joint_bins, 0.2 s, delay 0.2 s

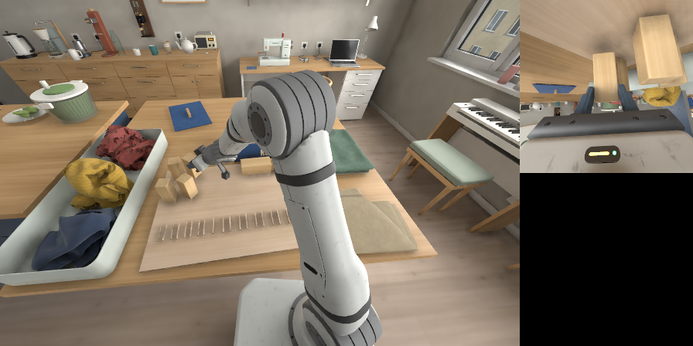R joints -35 28 110 109 23 53, 547 445 956, 37 71 -60, -89 46 0, 44. Torso joints 432. Base. Head 3 46. Camera 5 154 1465, 70 3 -72, 5 -100 0

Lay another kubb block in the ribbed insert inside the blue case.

136 122 116 68 138 142 80 128 128 128 128 128 128
